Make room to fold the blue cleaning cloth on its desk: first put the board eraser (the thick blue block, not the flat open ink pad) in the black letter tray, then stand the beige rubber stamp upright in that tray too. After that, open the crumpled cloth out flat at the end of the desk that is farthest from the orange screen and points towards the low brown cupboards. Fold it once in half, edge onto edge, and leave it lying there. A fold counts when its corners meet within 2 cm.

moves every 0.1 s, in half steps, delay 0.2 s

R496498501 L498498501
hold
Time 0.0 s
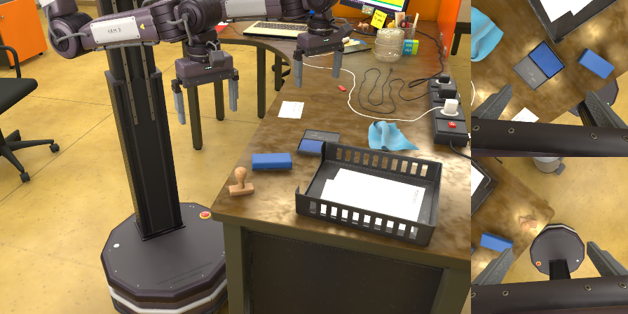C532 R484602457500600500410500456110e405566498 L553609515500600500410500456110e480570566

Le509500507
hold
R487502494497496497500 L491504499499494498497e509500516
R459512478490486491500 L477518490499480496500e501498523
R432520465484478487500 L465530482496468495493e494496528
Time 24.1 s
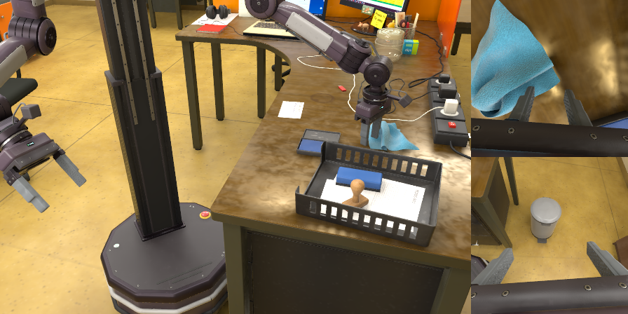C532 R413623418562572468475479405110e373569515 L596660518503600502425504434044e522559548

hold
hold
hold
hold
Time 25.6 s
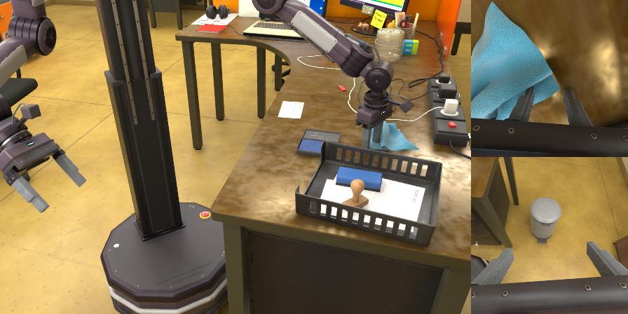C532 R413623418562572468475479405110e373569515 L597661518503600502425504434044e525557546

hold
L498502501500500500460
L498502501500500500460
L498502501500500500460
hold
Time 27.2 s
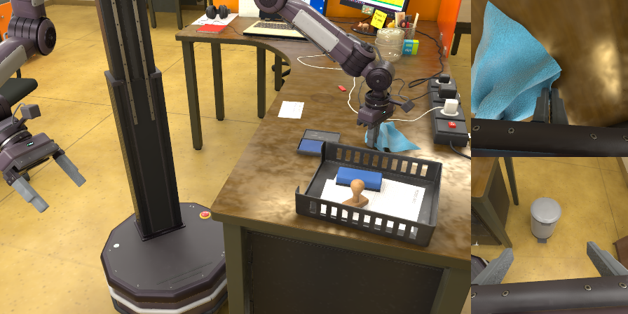C532 R413623418562572468475479405110e373569515 L597661518503600502425503434002e523559548

L491412506493500494500
L490402508494502490500
L486398508494502485500
L483398507493504481500
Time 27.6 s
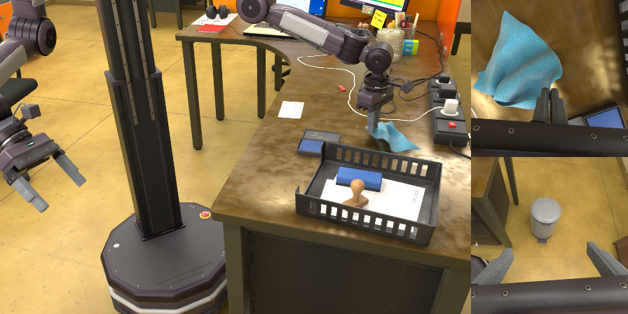C532 R413623418562572468475479405110e373569515 L596644518507600498425504434002e509566553

L481398507492506480500
L477398507492506480500
L472400505494506481500
L467402503495506483500
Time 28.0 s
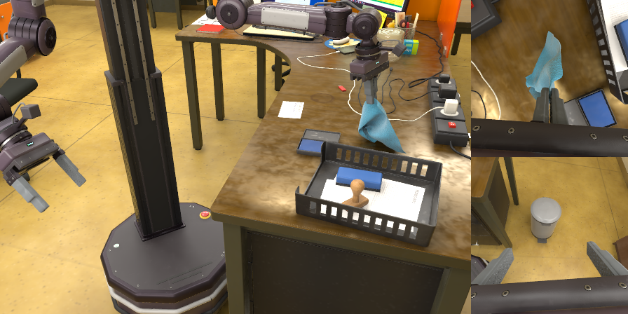C532 R413623418562572468475479405110e373569514 L592622520521597492423511437002e495570558

L460406501494506485500
L454410497495508487500
L442420489496508489500
L431434478495508493500
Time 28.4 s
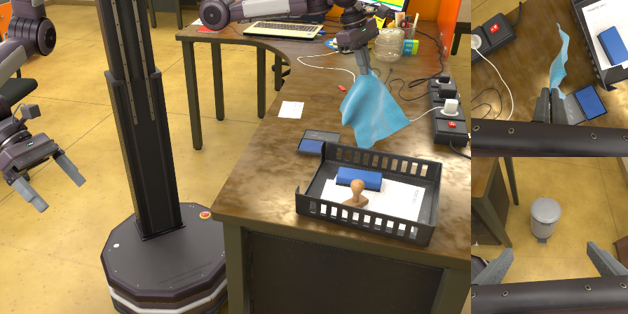C532 R413623418562572468475479405110e373569514 L585601520533593487423519439002e484570561

L419458466494510500500
L412480453494510507500
L410494448495508509500
L410498448492508507500
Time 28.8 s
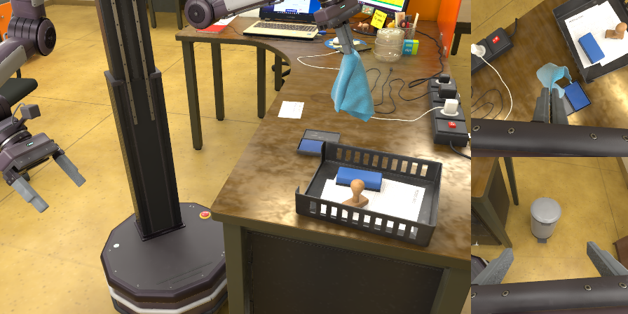C532 R413623418562572468475479405110e373569514 L569589514535592481419519444002e474569565

L411502445492510507500
L414504442495510509500
L417506438497508510500
L418510436498506512500
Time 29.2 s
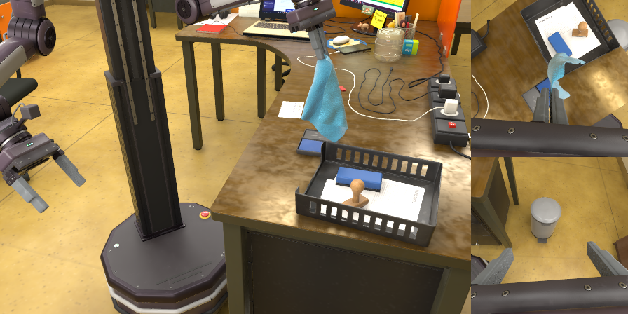C532 R413623418562572468475479405110e373569514 L549589501528593475415512448002e471568574

L420514435499506513500
L423516432501506513500
L423516432501506513500
L424516434501506513500
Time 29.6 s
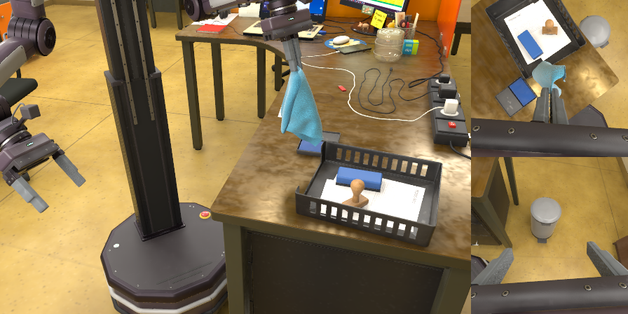C532 R413623418562572468475479405110e373569514 L532592487519594473412504452002e479569575

L424514434501506513500
L432512439500504511500
L460506464
L488500492499502503500
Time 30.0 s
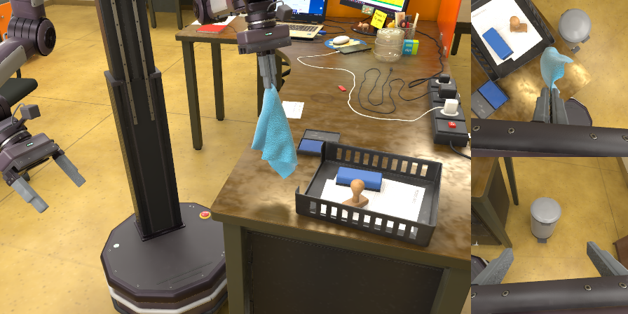C532 R413623417562572468475479405110e373569514 L515595472510596474410497456002e484570567

hold
hold
hold
L501500502
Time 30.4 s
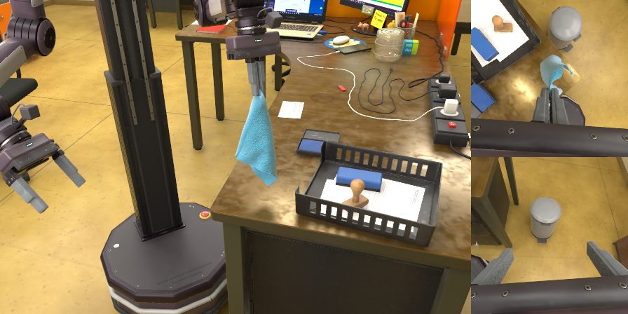C532 R413623418562572468475479405110e373569514 L512596469508596474410496457002e483570566

L503502501
hold
hold
hold
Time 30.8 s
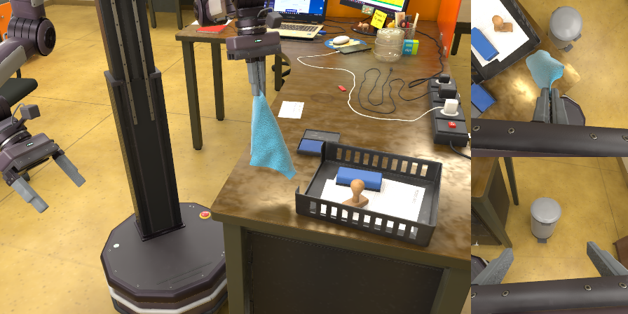C532 R413624417562572468475479405110e373569514 L512596469508596474410496457002e483570566

hold
hold
hold
hold
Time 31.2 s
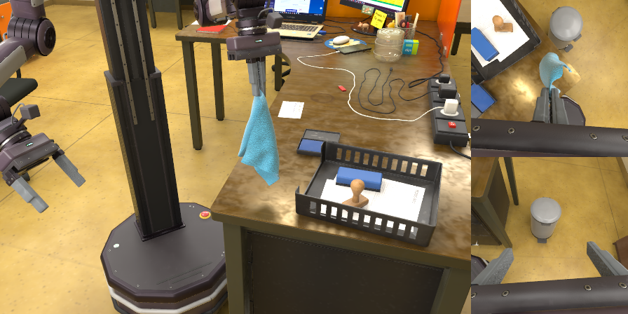C532 R413623418562572468475479405110e373569514 L512596469508596474410496457002e483570566

hold
hold
hold
hold
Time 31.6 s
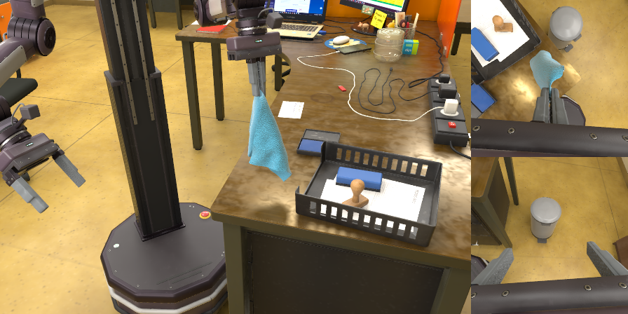C532 R413623417562572468475479405110e373569514 L512596469508596474410496457002e483570566

hold
hold
hold
hold
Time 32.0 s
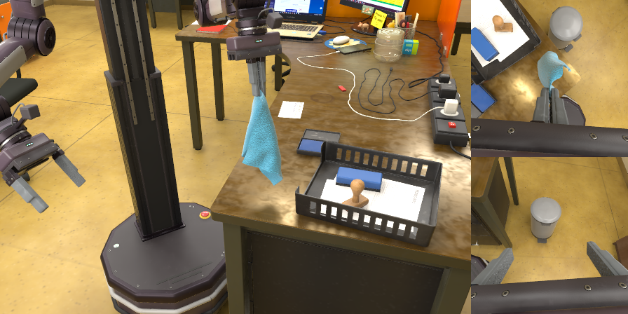C532 R413623417562572468475479405110e373569514 L512596469508596474410496457002e483570566

hold
hold
hold
hold
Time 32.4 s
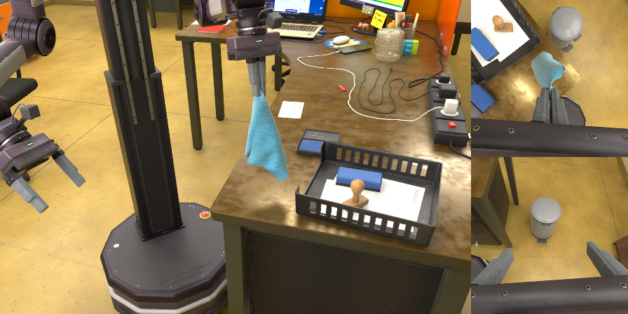C532 R413623417562572468475479405110e373569514 L512596469508596474410496457002e483570566

hold
hold
hold
hold
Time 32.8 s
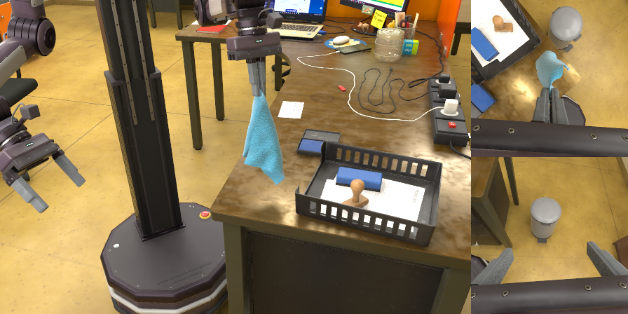C532 R413623417562572468475479405110e373569514 L512596469508596474410496457002e483570566

hold
hold
hold
hold
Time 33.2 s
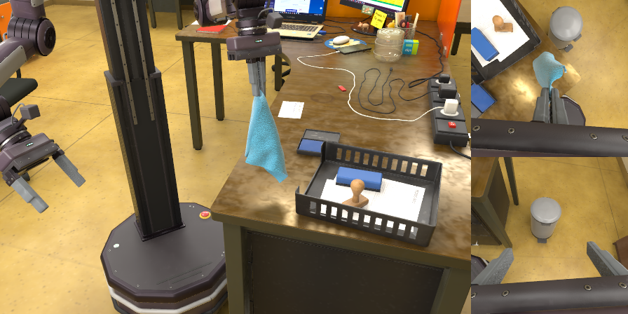C532 R413623417562572468475479405110e373569514 L512596469508596474410496457002e483570566

hold
hold
hold
hold
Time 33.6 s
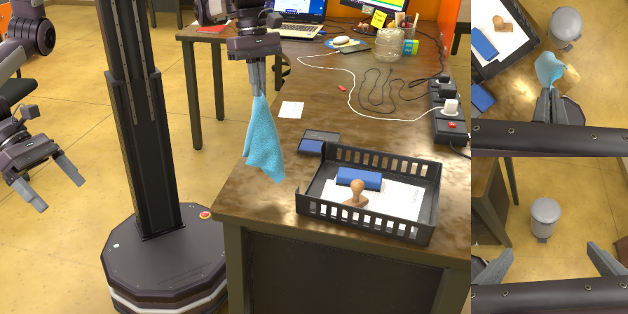C532 R413623417562572468475479405110e373569514 L512596469508596474410496457002e483570566

hold
hold
hold
hold
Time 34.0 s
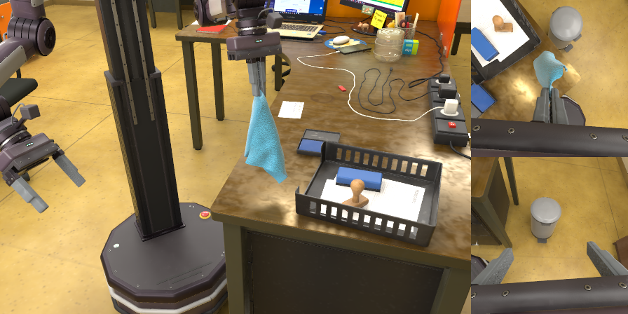C532 R413623417562572468475479405110e373569514 L512596469508596474410496457002e483570566

hold
hold
hold
hold
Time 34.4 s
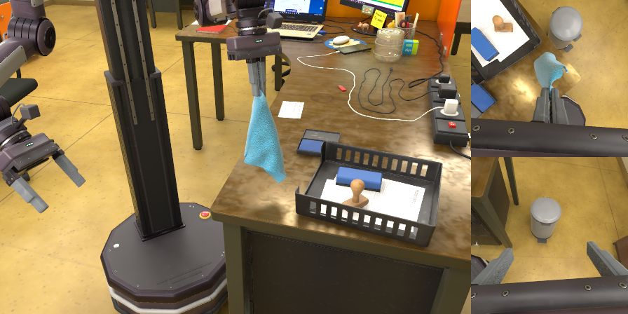C532 R413623417562572468475479405110e373569514 L512596469508596474410496457002e483570566

hold
hold
hold
hold
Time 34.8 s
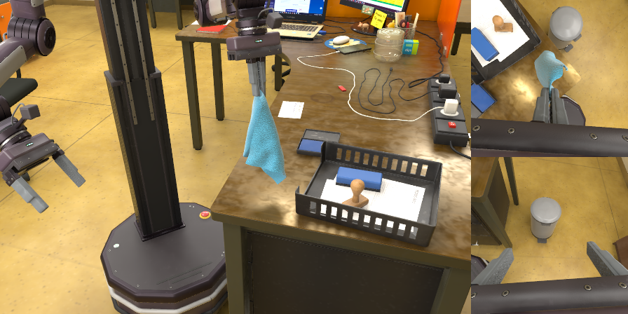C532 R413623417562572468475479405110e373569514 L512596469508596474410496457002e483570566

hold
hold
hold
Le493500494
Le486500491
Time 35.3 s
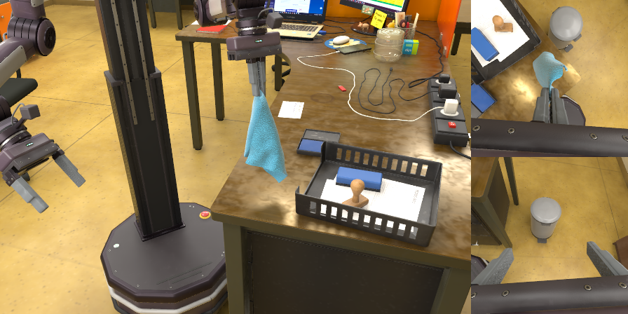C532 R413623417562572468475479405110e373569514 L512596469508596474410496457002e483570566

Le482500488
hold
L484500493e493500488
L448502473499500503500e507500486
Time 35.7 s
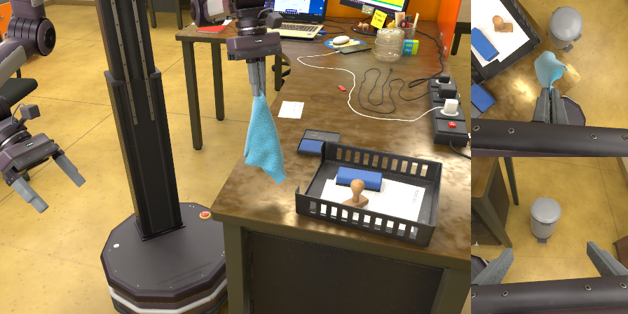C532 R413624417562572468475479405110e373569514 L512596469508596474410496457002e480570565

L421504458498500505500
L411504456496500506500
L409504457496500506500
L411504456496500506500
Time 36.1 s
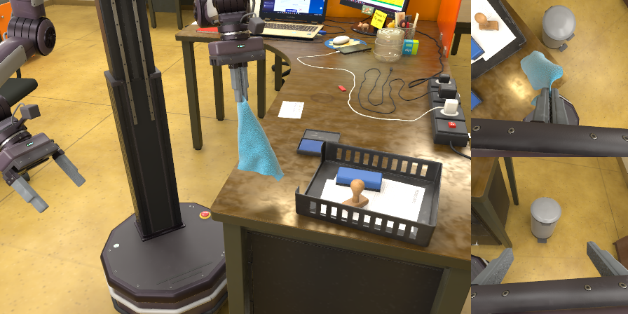C532 R413624417562572468475479405110e373569514 L498597461506596472410493456002e484570562

L413506455496500506500
L411508456498500505500
L417516460500500504500
L430536466502500506500
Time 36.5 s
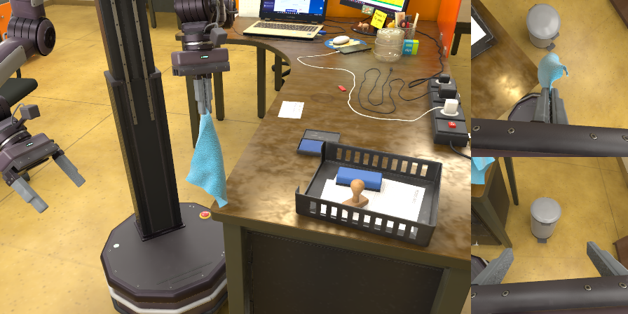C532 R413623417562572468475479405110e373569514 L478599450503596471411489456002e488570553

L446556474508500503500
L469570487513502501500
L488578496517502500500
L496580500516502498500
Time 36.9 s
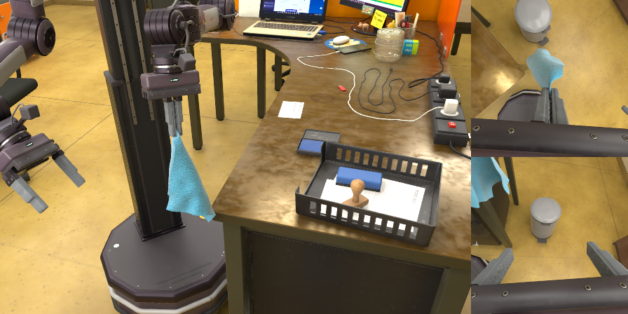C532 R413624417562572468475479405110e373569515 L466610444502597477411491455002e487568544

L499580503516502498500
L499580503516500498500
L499564503514500498500
L499530503
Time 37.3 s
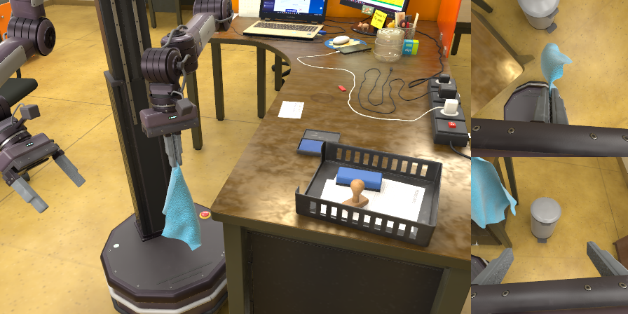C532 R413623417562572468475479405110e373569515 L465629444503600491411498455002e485566537

L501504502
hold
hold
hold
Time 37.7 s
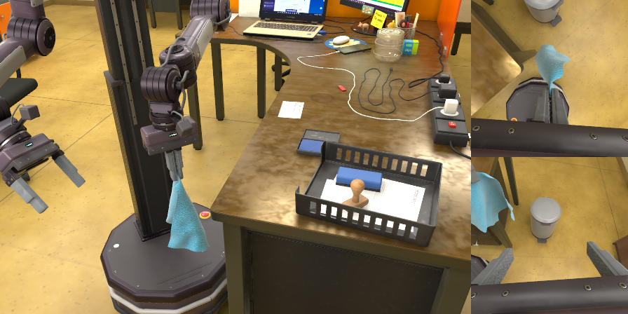C532 R413623417562572468475479405110e373569515 L465633444503600494410500456002e484565534

hold
hold
hold
hold
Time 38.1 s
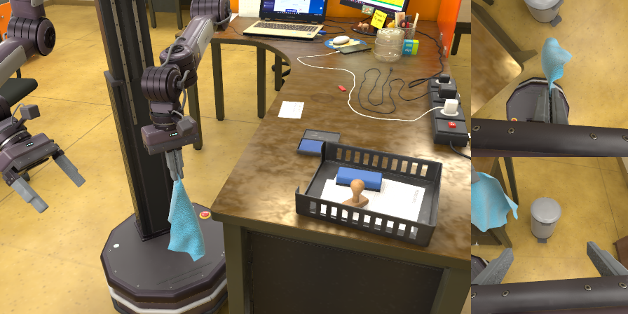C532 R413624417562572468475479405110e373569515 L465633444503600494410500456002e484565534

hold
hold
hold
hold
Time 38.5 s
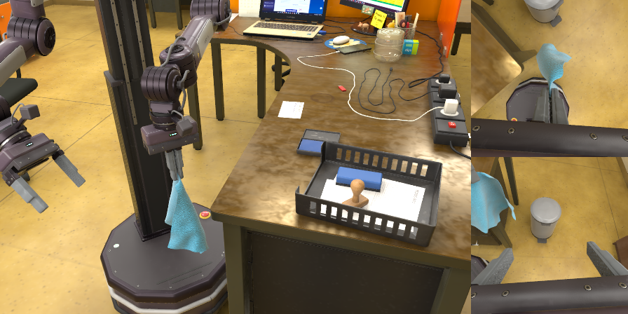C532 R413623417562572468475479405110e373569515 L465633444503600494410500456002e484565534

hold
hold
hold
hold
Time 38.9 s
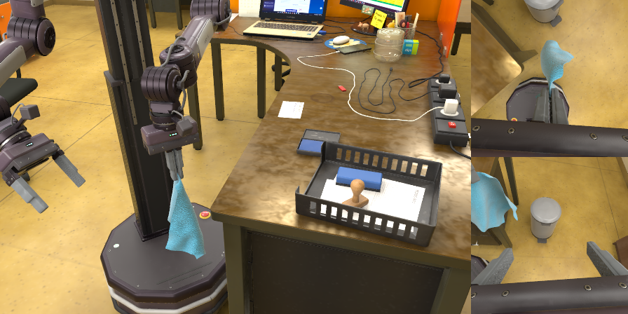C532 R413624417562572468475479405110e373569515 L465633444503600494410500456002e484565534

hold
hold
hold
hold
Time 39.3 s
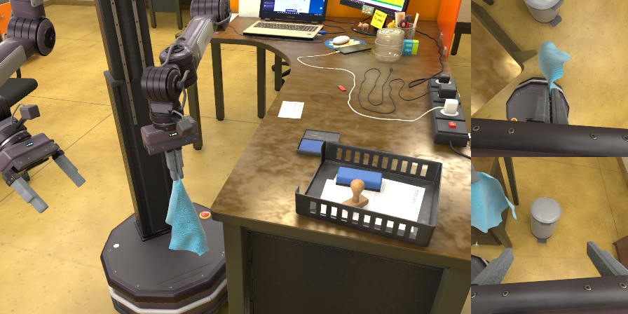C532 R413624417562572468475479405110e373569515 L465633444503600494410500456002e484565534

hold
hold
hold
hold
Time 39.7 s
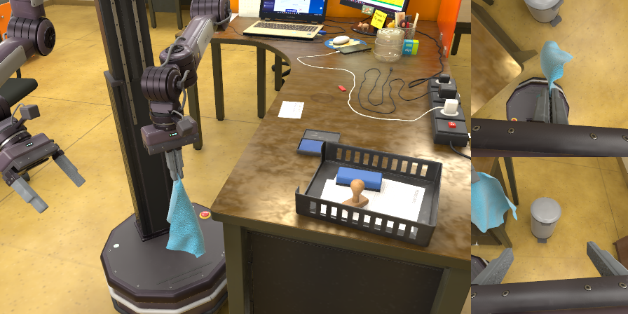C532 R413624417562572468475479405110e373569515 L465633444503600494410500456002e484565534

hold
hold
hold
hold
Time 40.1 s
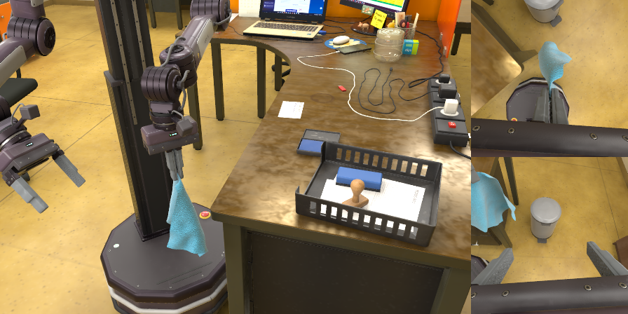C532 R413624417562572468475479405110e373569515 L465633444503600494410500456002e484565534

hold
hold
hold
hold
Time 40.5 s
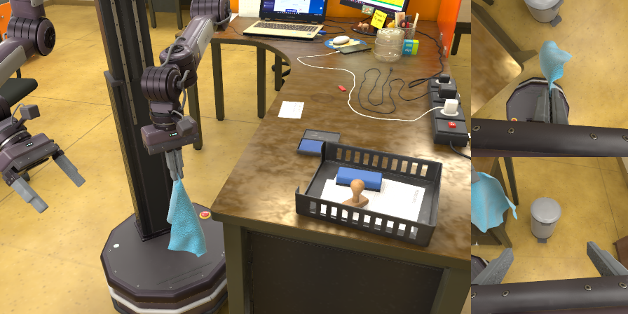C532 R413624417562572468475479405110e373569515 L465633444503600494410500456002e484565534

hold
hold
hold
L524528523503500501500
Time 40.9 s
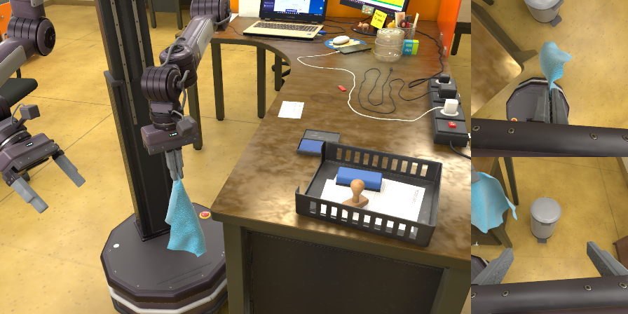C532 R413624417562572468475479405110e373569515 L465633444503600494410500456002e484565534

L550554545
L562556553503500503500
L565542549503500503500
L566532547503500501500
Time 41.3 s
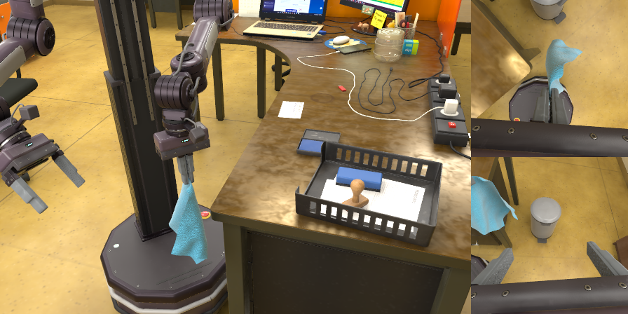C532 R413623417562572468475479405110e373569515 L473642451502600496410500456002e487567540

L565522543503500501500
L566516540503500501500
L568514540504500500500
L568512542
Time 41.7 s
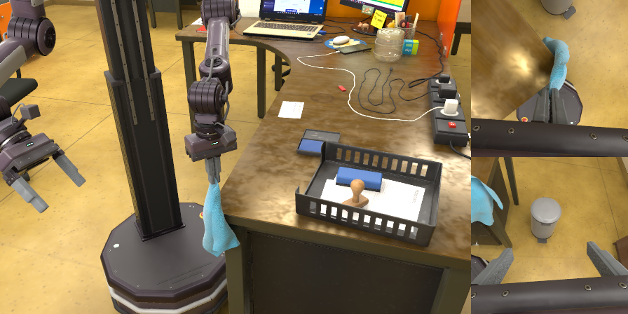C532 R413624417562572468475479405110e373569515 L488647460501600498410500456002e490569548

L568510542
L565512539500500504500e515502522
L562510536499500507500
L559510534497500508500
